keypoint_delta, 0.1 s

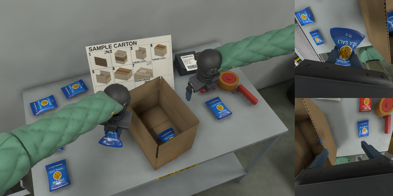R 227 834 666, 4 98 17, 87 -12 48, 105. L -115 851 482, -14 99 -3, 98 14 -13, 35. Base. Camera 1110, 1 80 60, 100 -2 0

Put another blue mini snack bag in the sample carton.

R542522519484496507494501508 L536481515492501502500499487 B500500500
